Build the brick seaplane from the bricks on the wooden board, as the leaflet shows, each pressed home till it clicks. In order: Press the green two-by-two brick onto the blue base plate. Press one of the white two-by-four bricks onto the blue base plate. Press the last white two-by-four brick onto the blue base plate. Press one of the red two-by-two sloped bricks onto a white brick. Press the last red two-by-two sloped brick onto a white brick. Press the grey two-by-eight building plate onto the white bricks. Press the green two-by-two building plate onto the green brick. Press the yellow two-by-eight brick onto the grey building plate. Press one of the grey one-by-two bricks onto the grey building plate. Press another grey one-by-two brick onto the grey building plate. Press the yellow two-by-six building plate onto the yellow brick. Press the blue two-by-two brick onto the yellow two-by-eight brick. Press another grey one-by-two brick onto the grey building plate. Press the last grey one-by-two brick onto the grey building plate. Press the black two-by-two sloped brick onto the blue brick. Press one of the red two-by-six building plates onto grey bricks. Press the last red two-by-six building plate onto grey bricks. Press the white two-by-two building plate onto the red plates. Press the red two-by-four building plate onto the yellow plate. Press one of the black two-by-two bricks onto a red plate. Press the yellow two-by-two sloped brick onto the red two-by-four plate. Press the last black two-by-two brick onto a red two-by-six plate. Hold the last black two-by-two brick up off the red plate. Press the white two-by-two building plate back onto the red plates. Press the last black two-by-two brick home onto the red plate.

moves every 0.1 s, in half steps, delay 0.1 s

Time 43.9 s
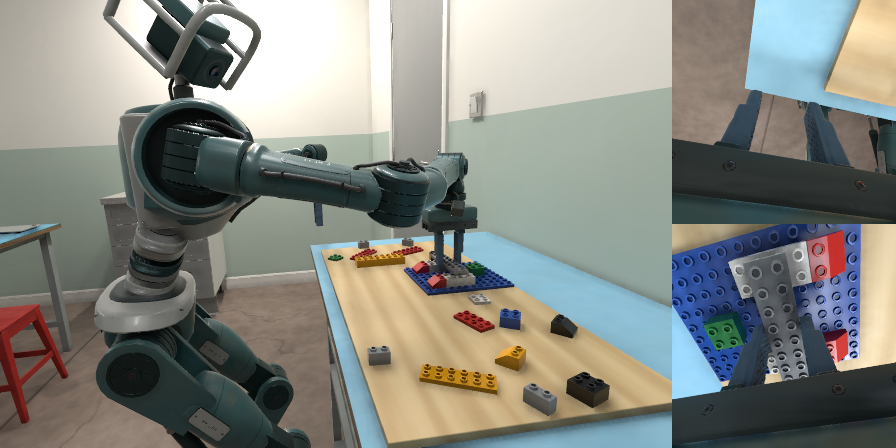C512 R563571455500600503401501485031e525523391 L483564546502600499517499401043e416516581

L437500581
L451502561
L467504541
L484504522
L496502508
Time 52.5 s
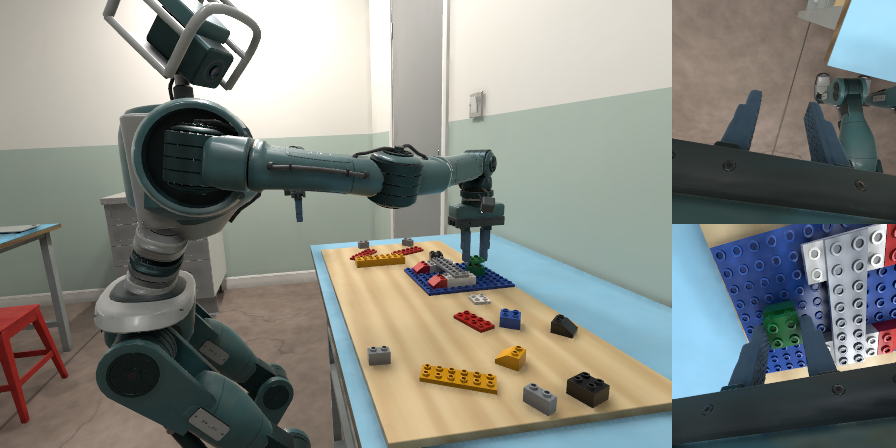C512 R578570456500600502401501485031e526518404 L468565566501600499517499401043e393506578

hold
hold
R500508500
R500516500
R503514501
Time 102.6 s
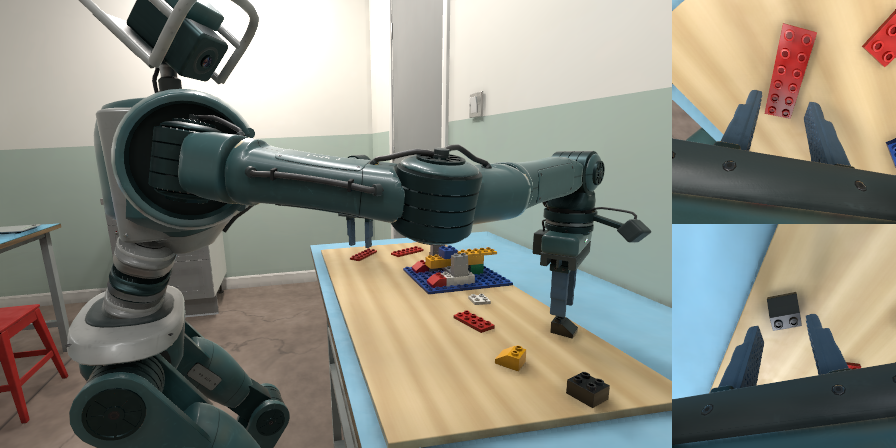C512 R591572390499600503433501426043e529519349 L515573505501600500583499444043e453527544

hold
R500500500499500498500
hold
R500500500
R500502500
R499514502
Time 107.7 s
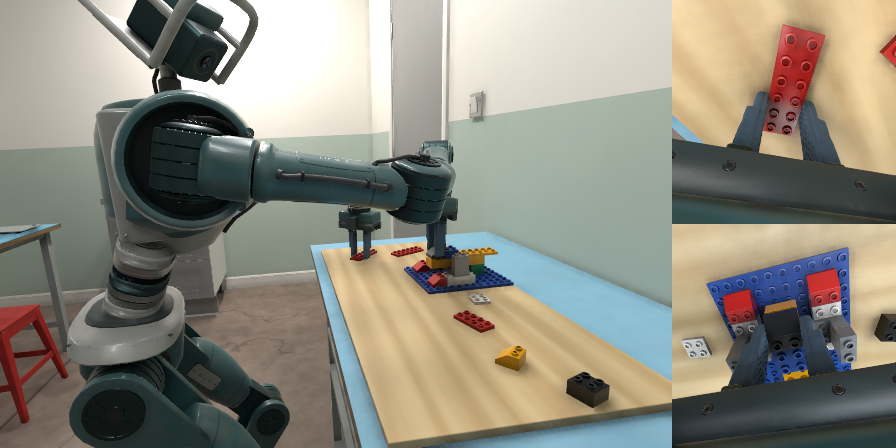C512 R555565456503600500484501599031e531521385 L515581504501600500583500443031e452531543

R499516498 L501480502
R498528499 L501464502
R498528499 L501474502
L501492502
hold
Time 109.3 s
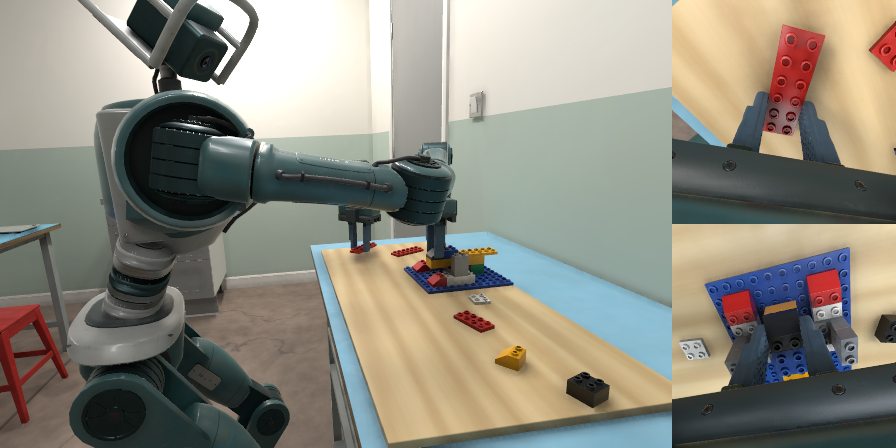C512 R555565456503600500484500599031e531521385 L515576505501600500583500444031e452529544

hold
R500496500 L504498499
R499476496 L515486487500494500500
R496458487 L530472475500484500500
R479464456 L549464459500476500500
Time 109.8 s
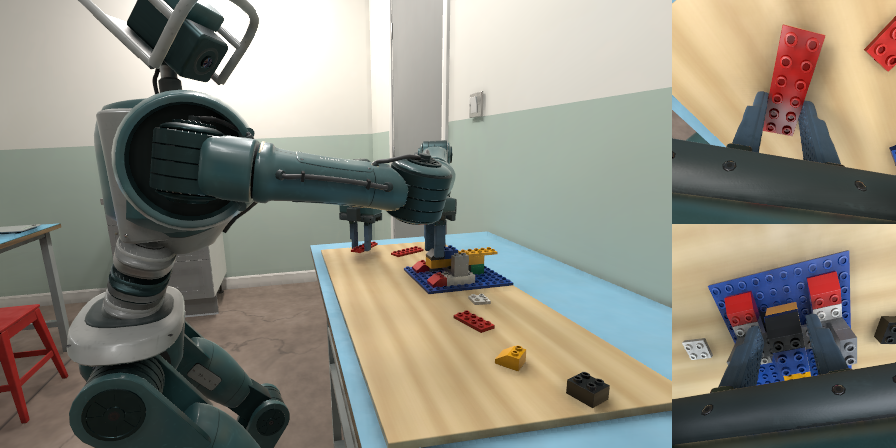C512 R554563456503600500484501599043e532520385 L517575504501600500584499445031e454528543

R460480424e507494415 L568460445499468498500
R448496405e502496396 L575460435502464499500
R444506404e493502394 L577460433502462499500
R445516410 L578464430499460498500
R455520421 L579472428499460498500
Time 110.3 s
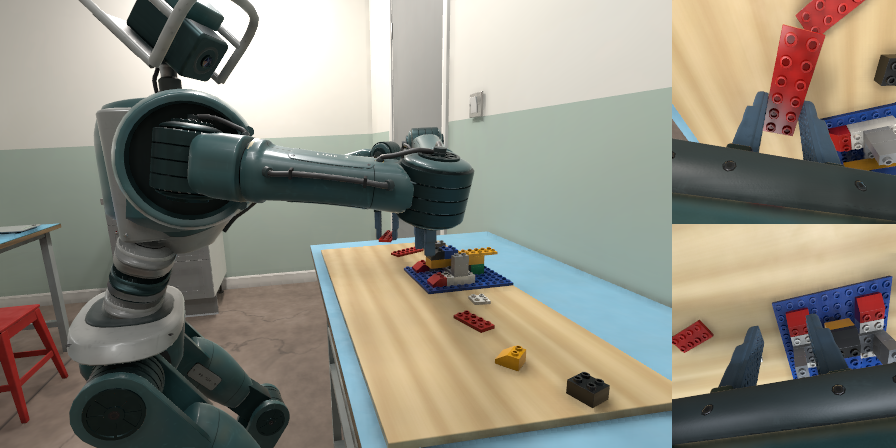C512 R544558436504600500484500599043e532519362 L534564489500600501596500473031e473524528

R466520439 L585478426500460500500
R476520459 L586484428501460498500
R488512479 L576496437501464498500
R496504493 L560508454499474498500
L540514472499484498500
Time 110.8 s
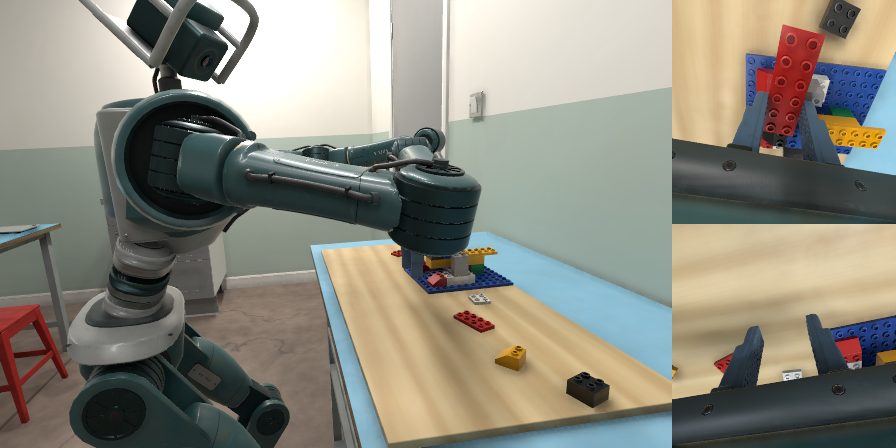C512 R535563422503600500484500599043e528521347 L556559469500600501600500510031e489515500

L520516488501492498500
hold
hold
hold
L500502500
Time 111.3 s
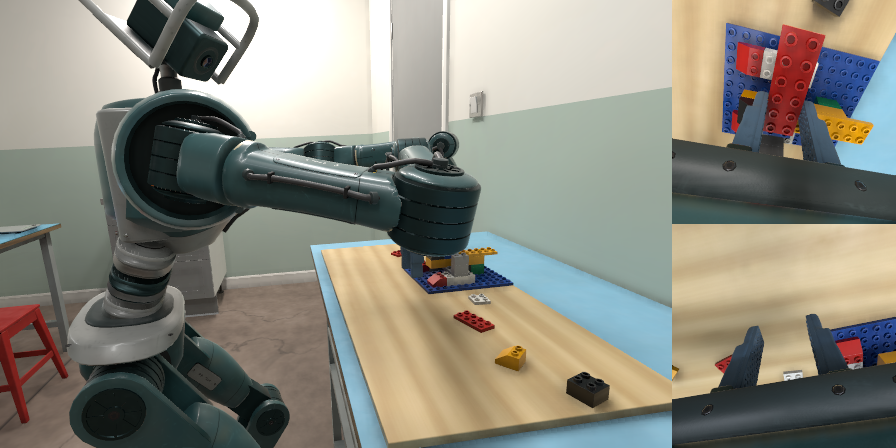C512 R535563422503600500484501599043e528521347 L561561465501600501598499518031e492514490

hold
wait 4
L500506500498500501500
L500512500
L502510499
L506504498
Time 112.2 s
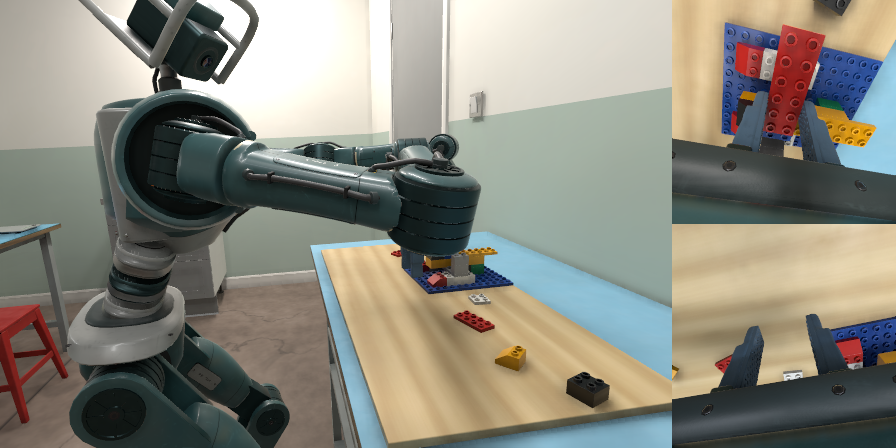C512 R535563422503600500484501599043e528521347 L561562465500600501598500518031e492514490

L503506497
L499504496
L498504501
L501506504
L501506502
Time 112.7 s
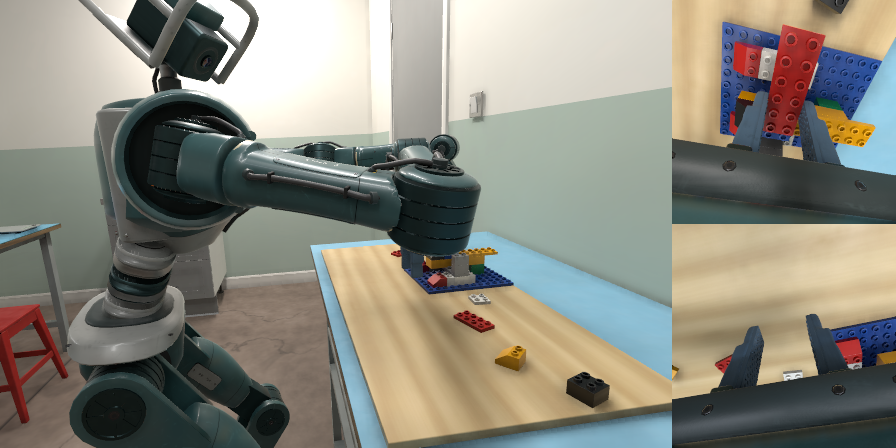C512 R535563422503600500484501599043e528521347 L562563465501600501598499517031e492514489

L500508500
L500516500
L501526502
L501526502
hold
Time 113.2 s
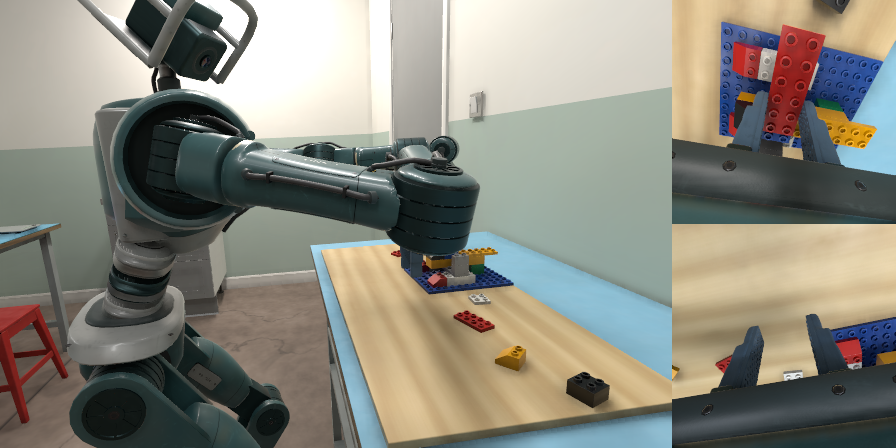C512 R535563422503600500484500599043e528521347 L562563465501600501598499518031e492515489

hold
L500510500
L500500500501500502514
L500498500501500502511
L500498500500500500500
hold
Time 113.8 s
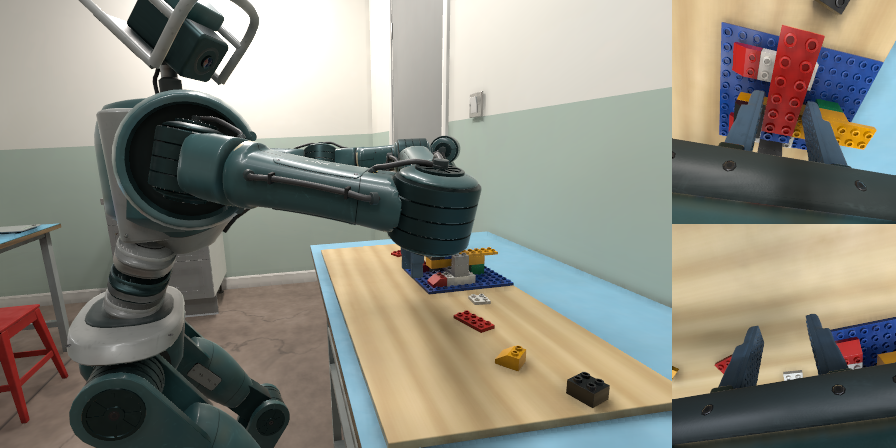C512 R535563422503600500484501599043e528521347 L562563465500600501598500518042e492514488

L498496501
L495484504500502500500
L486472508500506500500
L464472519500514500500
L442476529500520500500
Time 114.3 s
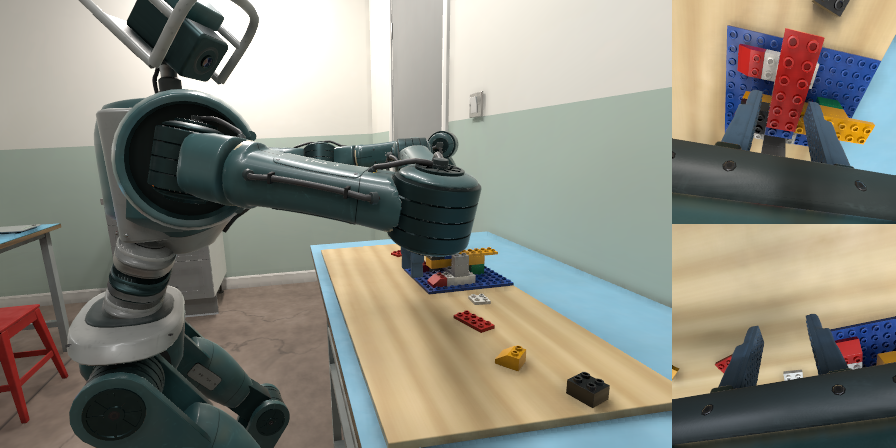C512 R535563422503600500484500599043e528521347 L560560466500600501599500515042e491514492

L424478540500526500500
L410476548500532500500e454502611
R503496512500498500500 L406478556501534502500e444476611
R511488532500492500500 L403482563501534502500e436468605
R520482557500488500500 L403486563499536502500e431470594
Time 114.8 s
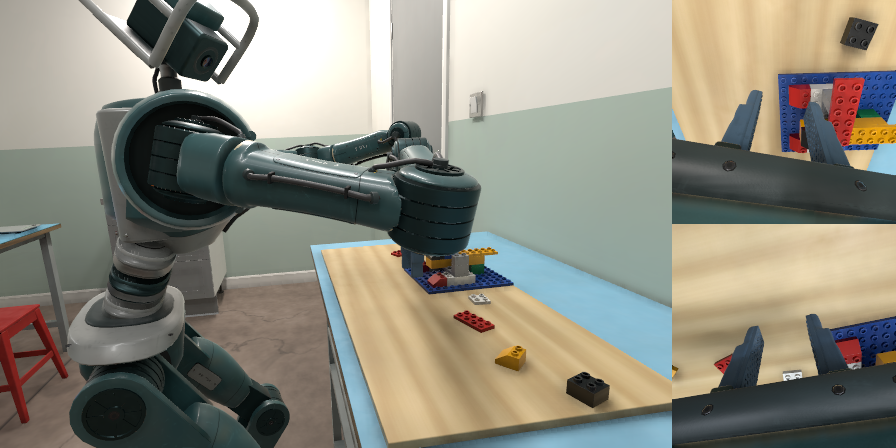C512 R536563423503600500483500599043e528521348 L539553477502600501599498490042e480514520

R531482579500484500500 L407490560499536502500
R539484593500480500500 L409492555499534502500
R543484600499480498500 L418496548499530502500
R546484605499478498500 L432500538501526502500
R550484611500478500500 L447504527501520502500
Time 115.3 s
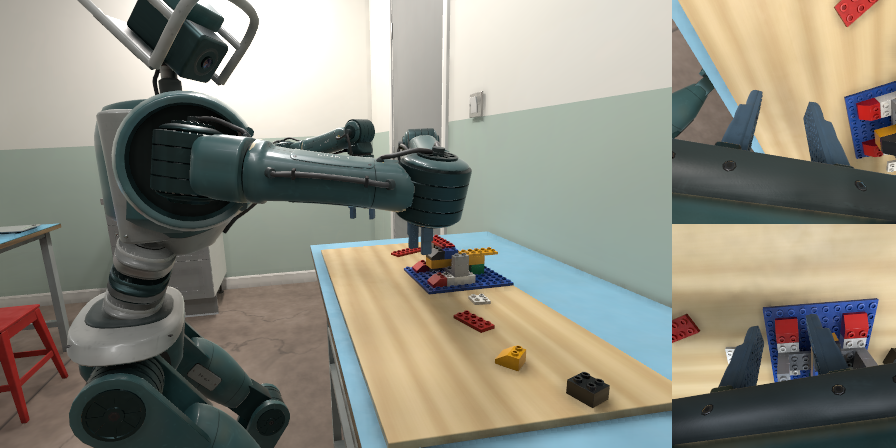C512 R544558444502600500468501595043e533518371 L515551493502600500591498459042e460511542

R549486607502478499500 L468506518501512502500
R542490598501480498500 L486504508
R532496582501484498500
R521504560501488498500
R514506535501492498500
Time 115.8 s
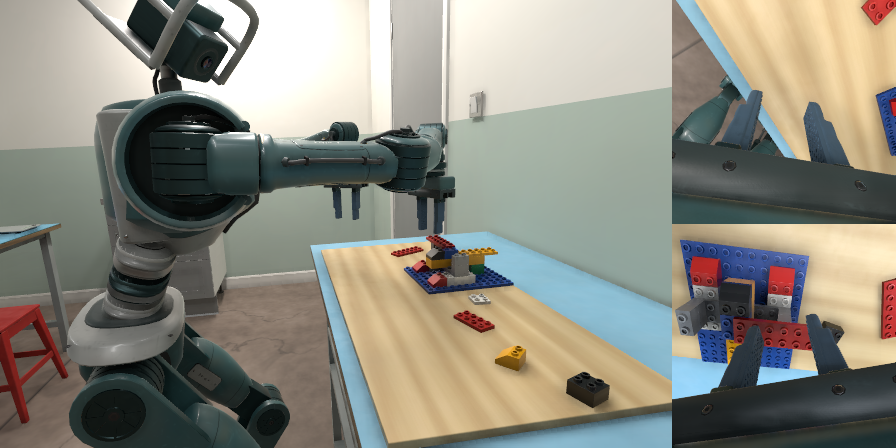C512 R556555472502600500450501587043e527511403 L507551497501600501586499450042e453512547

hold
R502502501
hold
hold
B500502500
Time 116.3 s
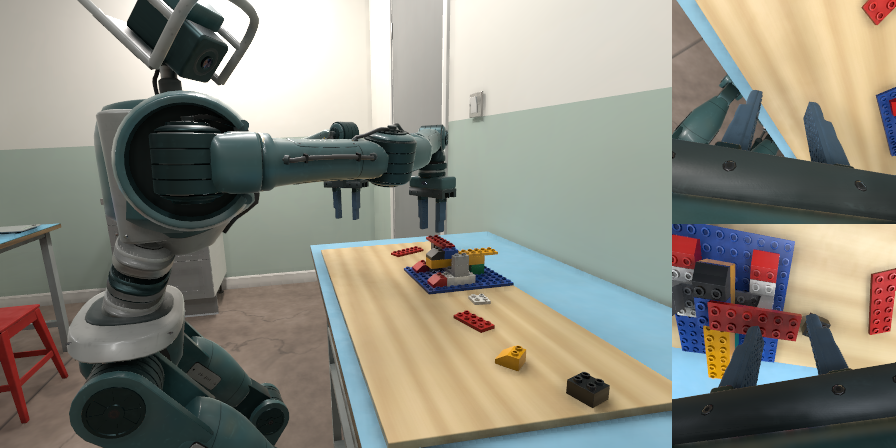C512 R557556476503600501447501585043e524510409 L507551497501600501587499450042e453512547

B502507500
B503513500
L501502502 B505519500
B506524500
B507529500
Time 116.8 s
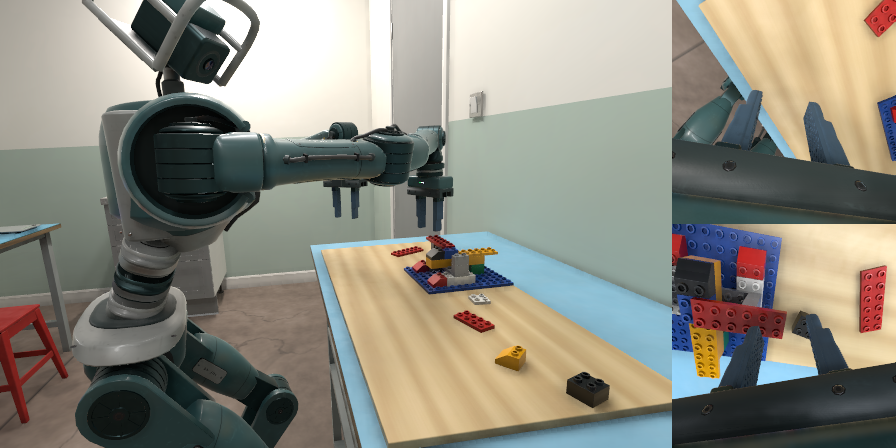C512 R557556481503600501447501585043e524510414 L506551502501600501587499450042e453512552

B508532500
B508534501
B508533501
B508532500
B507529500
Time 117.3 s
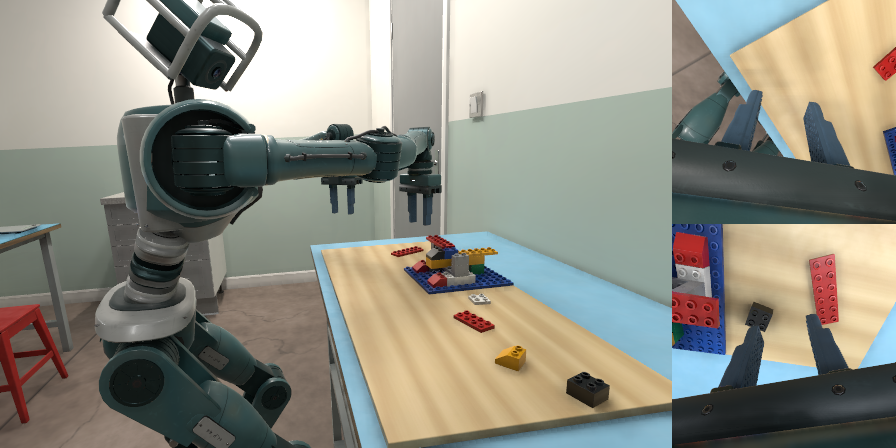C512 R554556499503600501447501585043e521510432 L504552520501600501587499450042e450512570

B506526500
B505521500
B504515500
B502509500
hold
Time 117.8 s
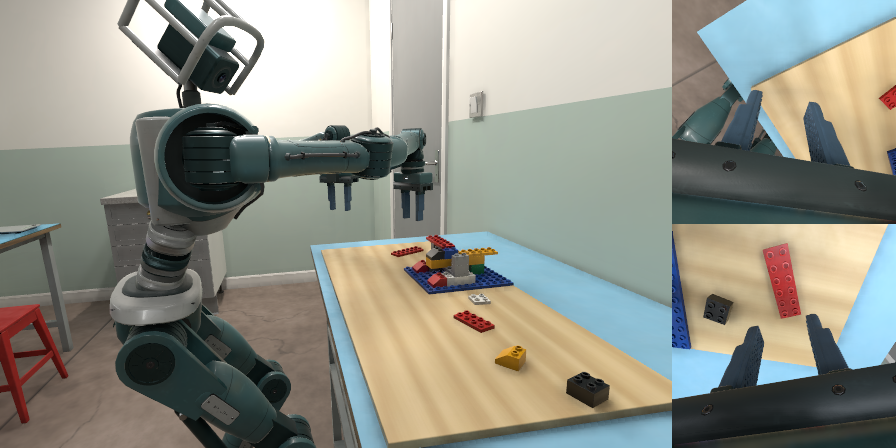C512 R552556513503600500447501585043e520510446 L502552534501600500587499450042e449512583

hold
hold
hold
hold
R500520500
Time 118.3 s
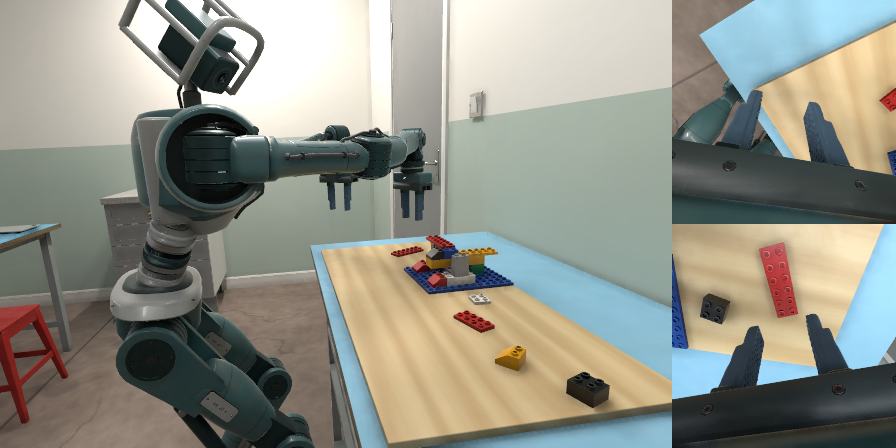C512 R552556513503600501447501585043e520510446 L502552534501600501587499450042e448512584

R500542500
R499568498
R497582497
R495578497
R493562498
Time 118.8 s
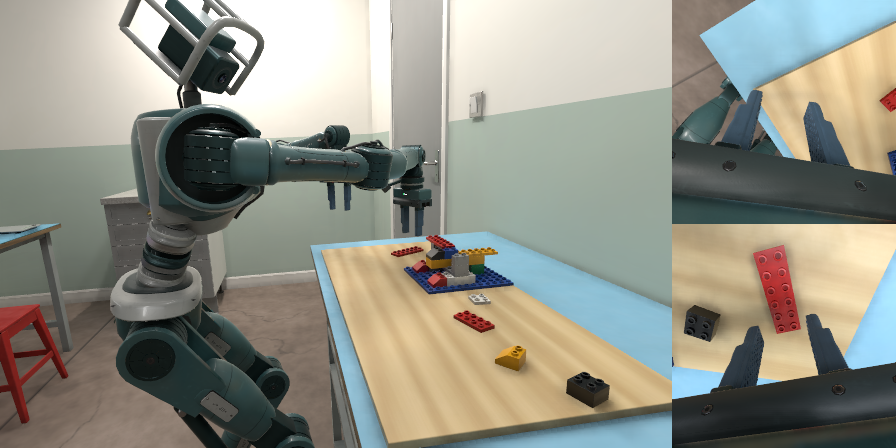C512 R552569513503600501447501585043e519517446 L502552535501600501587499450042e448512584

R496540499
R500524500500500500460
R500512500500500500460
R500502500500500500463
hold
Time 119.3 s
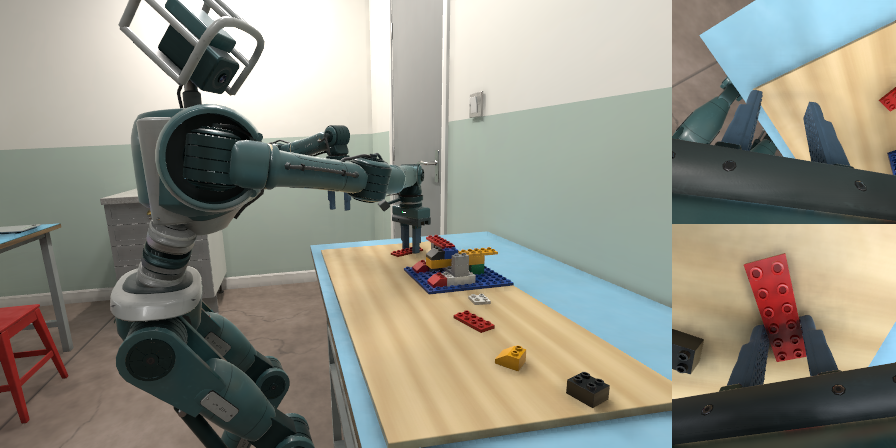C512 R551580513503600500447501585031e518522446 L502552535501600501587499450042e448512584

R500496500
R502474499
R505448496502498499500
R509424479500488500500
R513412459500478500500
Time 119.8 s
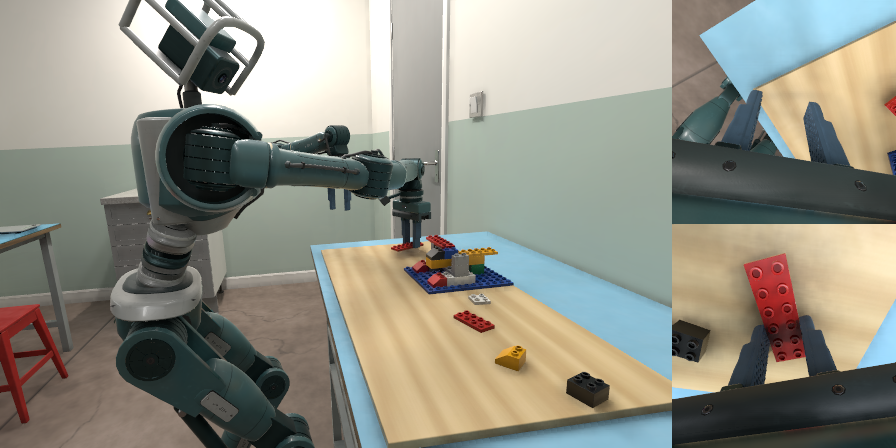C512 R552574513503600501447501585031e519519445 L502552535501600501587499450042e448512584

R516420431500464500500
R518436403498452501500
R522458388499444502500
R525476381499440502500
R522490379498440501500
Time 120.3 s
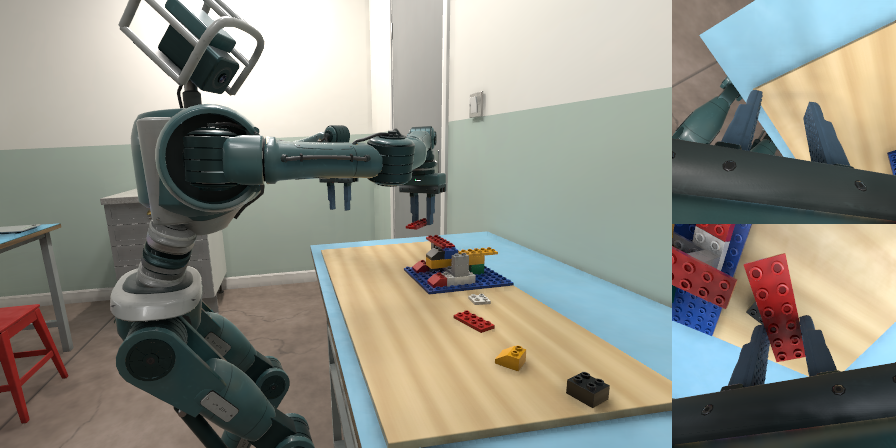C512 R556555491503600502419501559031e528511423 L502552535501600500587499450042e448512584

R520500380500438500500
R519510382499438502500
R517516389499442502500
R513520407498450501500
R510522431500462500500
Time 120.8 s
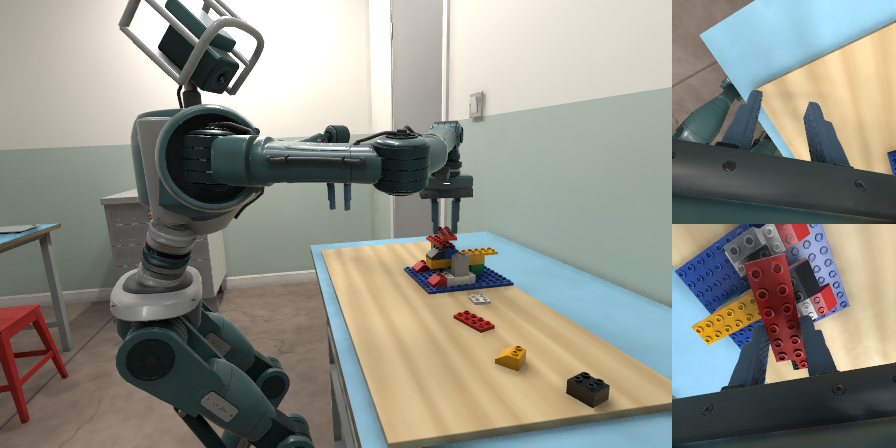C512 R562555458501600503400501505031e527512394 L502552535501600500587499450042e448512584

R507522459500476500500
R505516480498488501500
R504510491498494501500
hold
R500500500
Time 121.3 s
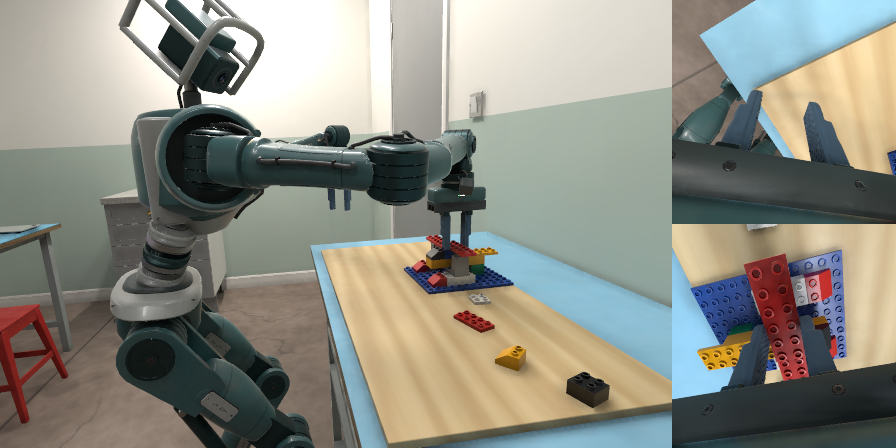C512 R564560447500600502401501484031e525514385 L502552535501600501587499450042e448512584

hold
hold
R501506502
R501512504500502500500
R502510506
R502504508
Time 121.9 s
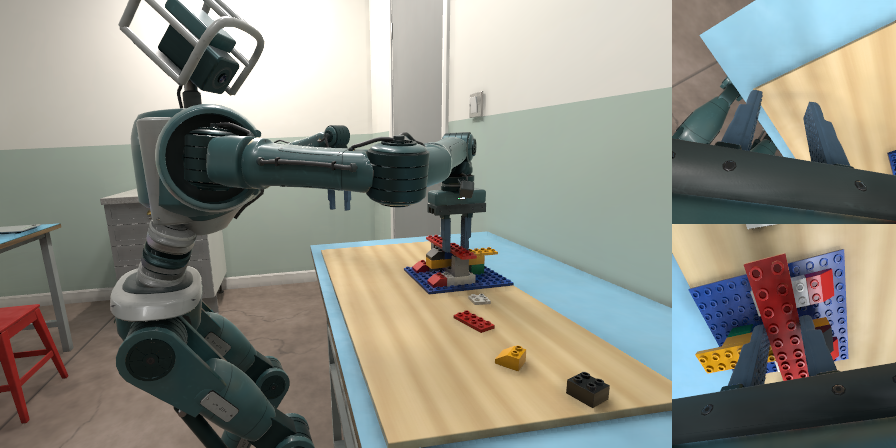C512 R564561448500600503401501484031e525515385 L502552535501600501587499450042e448512584

R503504503
R504504499
R501504498
R497504497
hold
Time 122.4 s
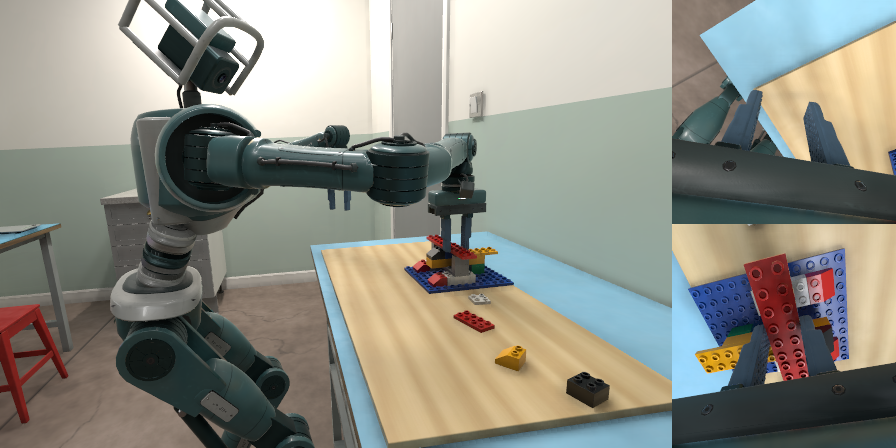C512 R565561448501600503401501484031e525515386 L502552535501600501587499450042e448512584

R499504498500500500500
R499516498
R499528498
R499528498
hold
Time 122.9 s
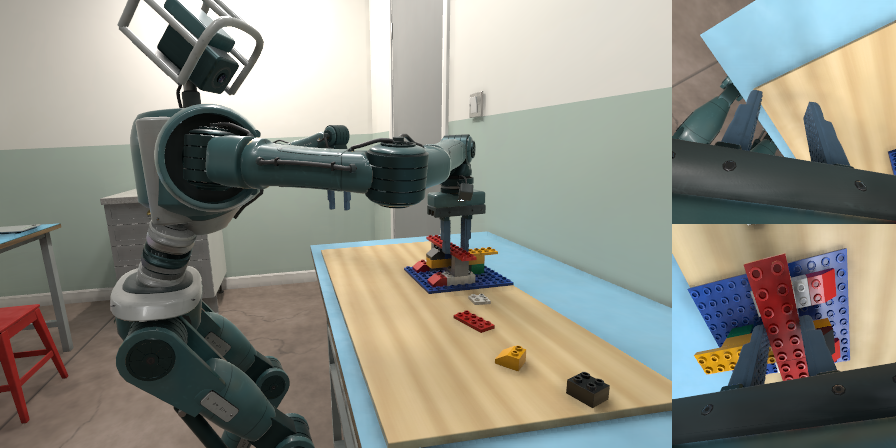C512 R564562448501600503401502484031e525515386 L502551535501600501587499450042e448512584

hold
R499512498
R500504500499500502515
R500502500501500502511
R500498500500500500500
hold
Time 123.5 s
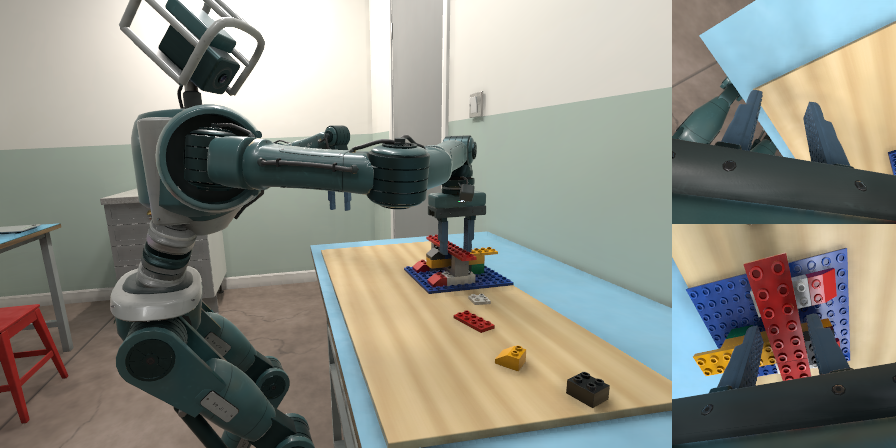C512 R565563448500600503401501484042e525515386 L502552535501600501587499450042e448512584

R499496498
R502482491
R506468477500502500500
R511468449500506500500
R512480424500508500500
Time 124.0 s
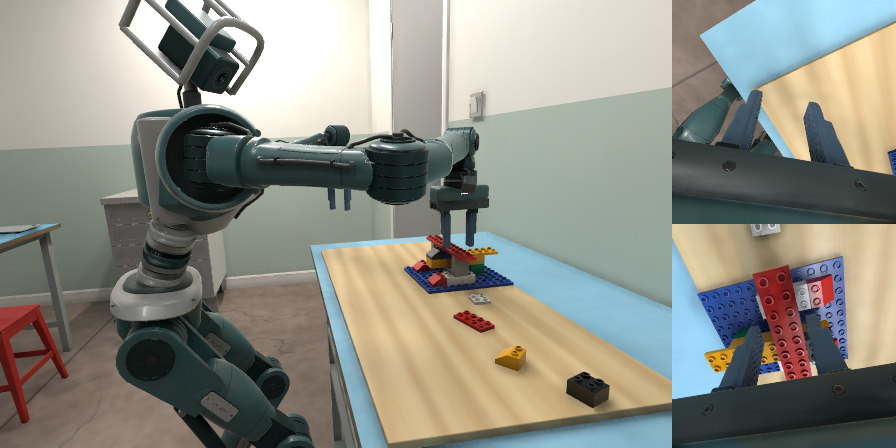C512 R565558445501600503401501485042e524514384 L502551535501600501587499450042e448512584

R514506411500510500500
R514532415500510500500
R507554438501506502500
R504562463500504500500
R501556483
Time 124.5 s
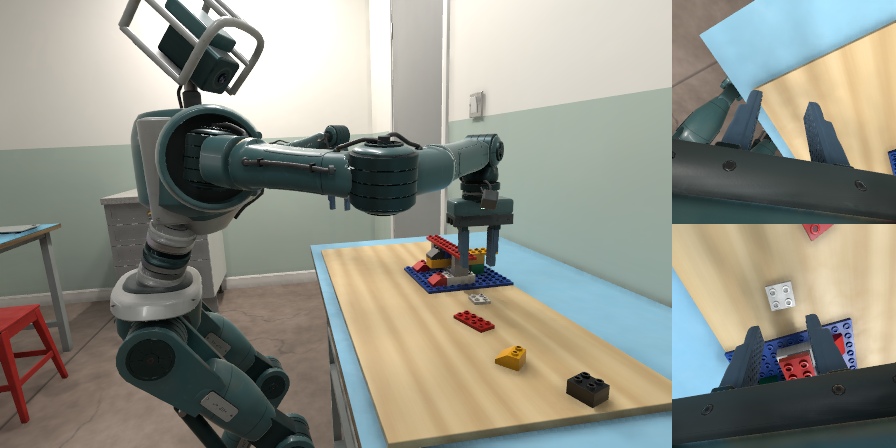C512 R568565424500600503400501493042e518515371 L502551534501600501587499450042e448512584

R502544493
R502522499
R501506502
hold
hold
R500522500
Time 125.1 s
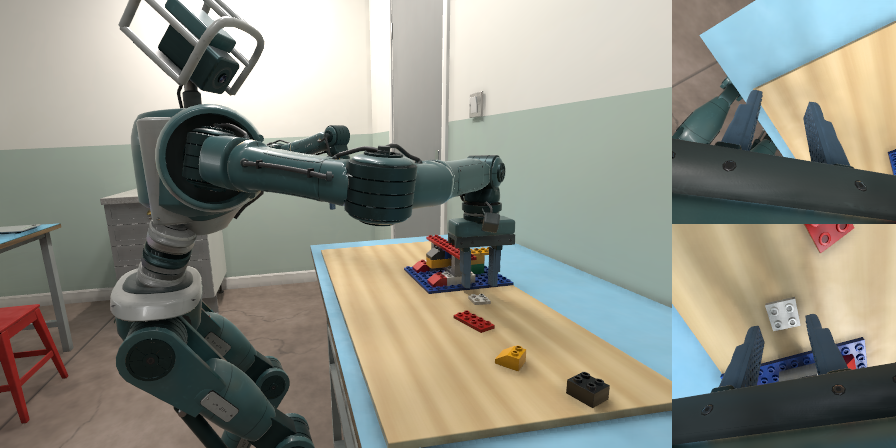C512 R569572423501600503400501494042e517518370 L502552535501600501587499450042e448512584

R499540498
R499540496
R501524498500500500460
R500512500500500500460
R500504500500500500460
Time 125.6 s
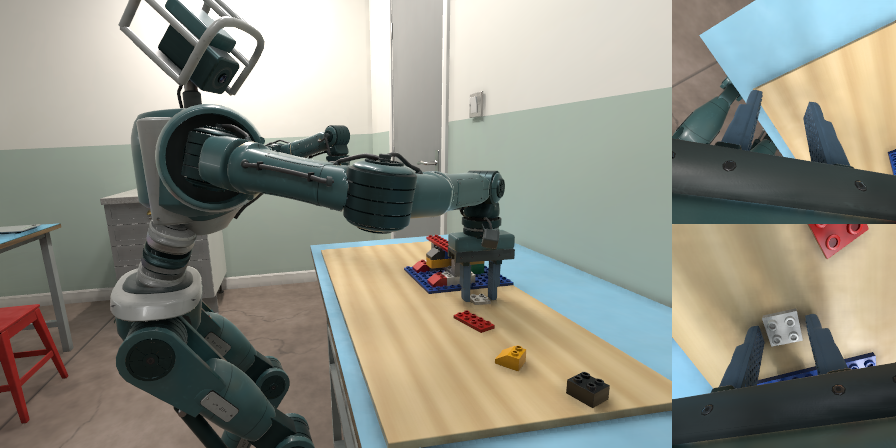C512 R569579423501600503400501494041e517520370 L502552535501600501587499450042e448512584

R500500500500500500468
hold
hold
R500496500
R500472500
R500444500
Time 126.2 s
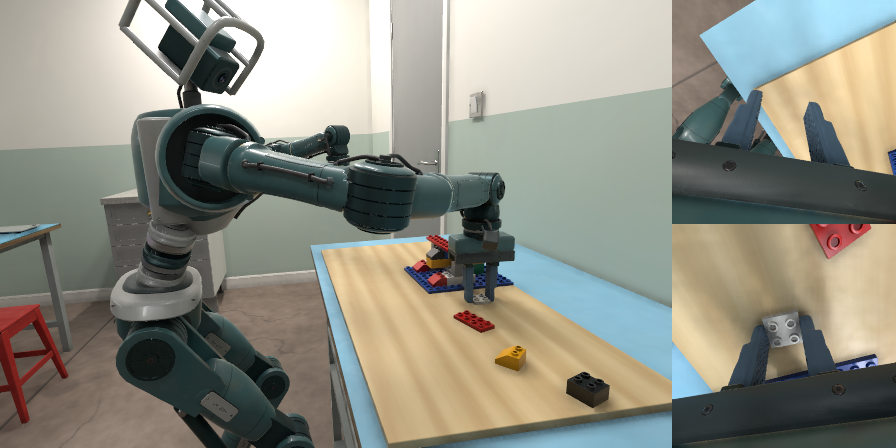C512 R569580423501600503400501494031e517520370 L502552535501600501587499450042e448512584

R500418506
R499400517500498500500
R492398546501496502500
R486412577501494502500
R485452602500492500500
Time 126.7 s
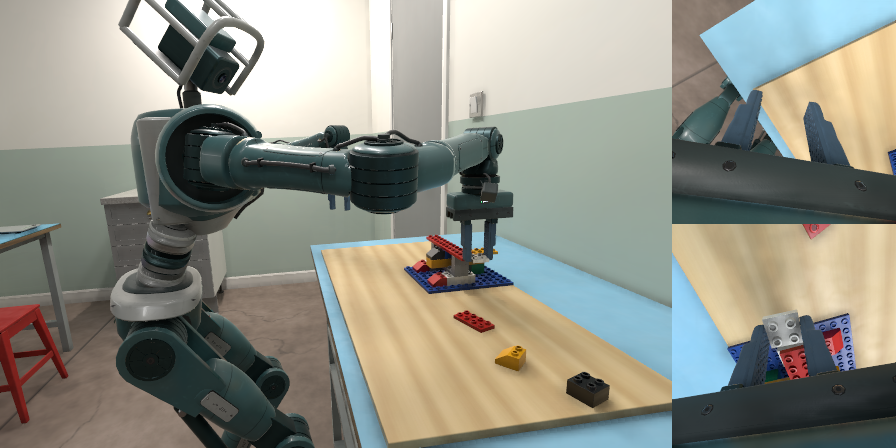C512 R568557427501600503400501492031e519513372 L502551534501600501587499450042e448512584

R486492612500492500500
R488520597500492500500
R490532574500494500500
R492532544500496500500
R495524526
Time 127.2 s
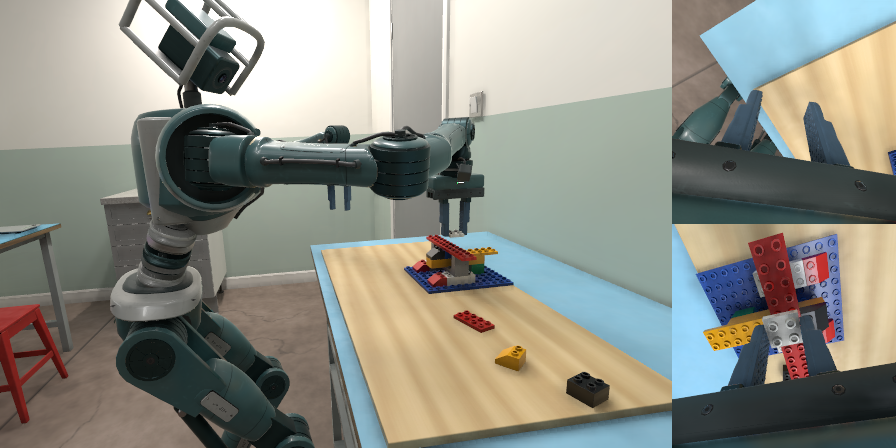C512 R564555453500600503401500485031e526513391 L502552535501600501587499450042e448512584

R499512511
hold
hold
hold
hold
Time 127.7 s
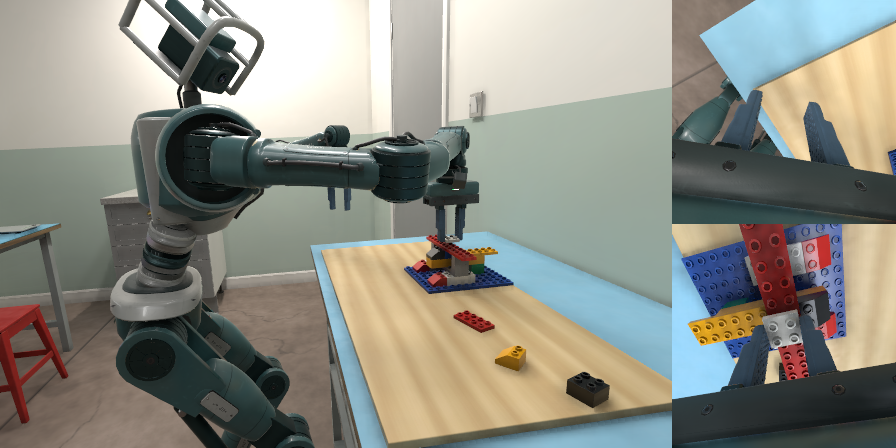C512 R564558456500600503401501484031e527514393 L502552535501600501587499450042e448512584

hold
R499500498
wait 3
R499508502
R497516505
R495512505
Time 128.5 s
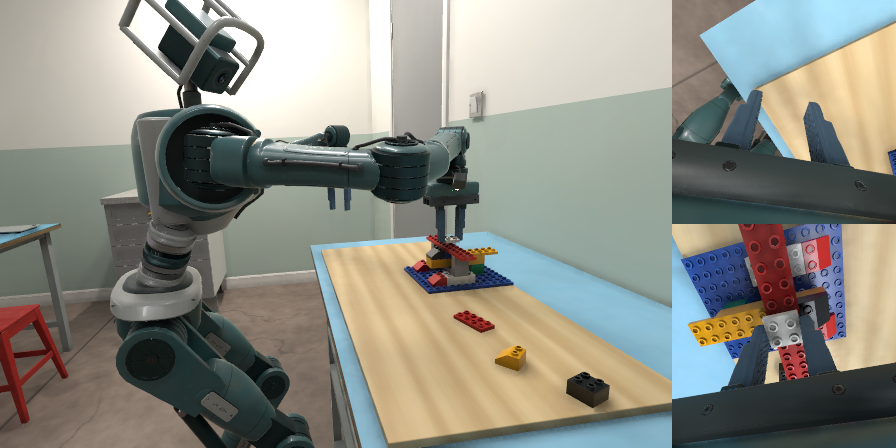C512 R564558456500600503401501485031e527515393 L502552535501600501587499450042e448512584

R495504504
R499502502
R502502501
R501502498
R496504495
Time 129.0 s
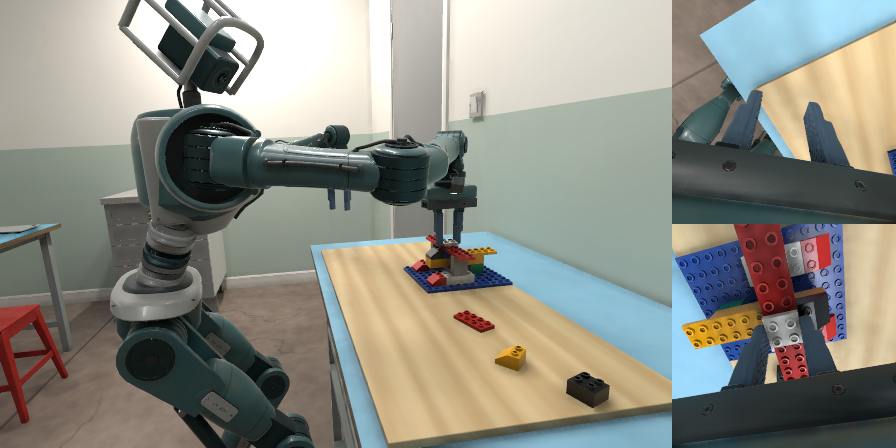C512 R563560457500600503401500484031e527515393 L502551535501600501587499450042e448512584

R497504497
R500506500
R502518499
R502528499
R502526499
